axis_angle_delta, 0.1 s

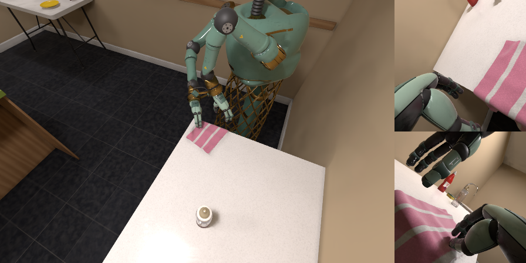R 356 183 17, 5 56 -83, 33 77 54, 3, tips 12 31 104, 18 48 105, 3 47 105. L 254 201 69, -10 -4 -99, 41 -91 0, 57, tips 13 -5 105, 18 -74 105, 4 -74 105. Camera 539 676 714, -19 -54 -82, -94 33 0

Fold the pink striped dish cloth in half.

right position: 0.0 -0.1 0.0; gripper: 0.9; thumb: -0.1 -0.6 0.1; index: 0.0 0.0 0.0; middle: 0.0 0.0 0.0
left position: 0.0 -0.1 1.8; rotation: 0.61 0.27 0.74 0.1; gripper: 5.7; thumb: 0.0 0.0 0.0; index: 0.0 0.0 0.0; middle: 0.0 0.0 0.0
